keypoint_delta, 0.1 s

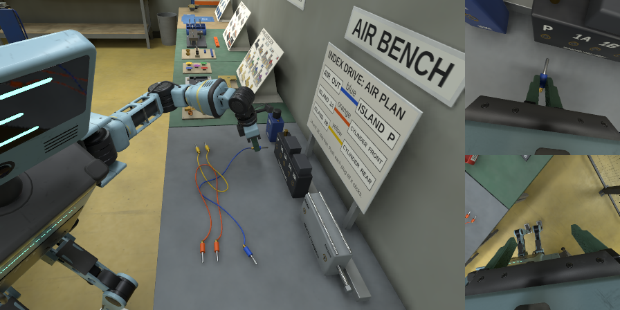R -257 295 -22, 0 100 0, -39 0 -92, 110. L 115 609 788, 32 94 5, 13 1 -99, 13. Base. Camera 672, 3 64 77, 100 -4 0

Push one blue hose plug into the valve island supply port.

R500500500 L510506501499499514502499489 B500500500
